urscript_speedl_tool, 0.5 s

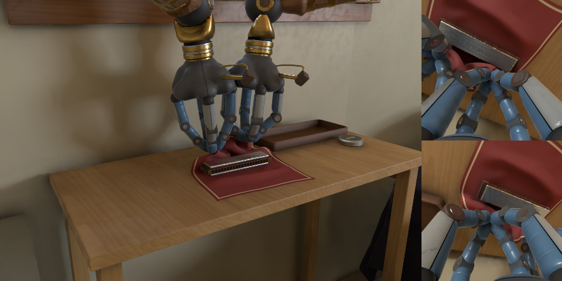R 79 240 815, -12 99 -6, -98 -13 -13, 4, tips 0 -14 175, 10 -1 172, 0 10 173, -11 0 174. L -3 240 768, 11 99 7, 15 5 -99, 3, tips 0 11 180, 14 -1 181, -2 -12 181, -9 0 178. Base. Camera 1059, 0 29 96, 100 1 0

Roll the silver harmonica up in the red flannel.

speedl(in_tool([0.070, -0.031, 0.016, 0.02, 0.02, 0.00]), a=5) # right
rq_move(255) # right
set_thumb([0.000, -0.006, 0.003]) # right
set_index([0.007, 0.000, 0.004]) # right
set_middle([0.000, 0.006, 0.003]) # right
set_ring([-0.008, 0.000, 0.003]) # right
speedl(in_tool([0.022, 0.073, 0.016, -0.03, 0.00, 0.00]), a=5) # left
rq_move(255) # left
set_thumb([0.000, 0.002, -0.001]) # left
set_index([0.001, 0.000, -0.001]) # left
set_middle([0.000, -0.001, -0.001]) # left
set_ring([-0.001, 0.000, -0.001]) # left
set_base([0.000, 0.000, 0.000])
